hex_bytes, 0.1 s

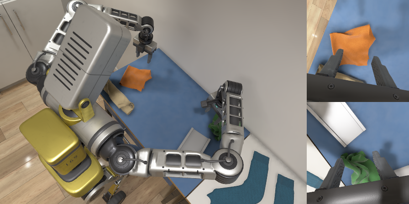R 354 808 438, 0 100 0, -47 0 88, 59. L 40 837 785, 0 100 0, 84 0 -54, 59. Base. Camera 1789, 9 85 52, 99 -11 0

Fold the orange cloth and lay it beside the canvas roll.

7F97F77F97FC80380B771800800800800800800767800800800
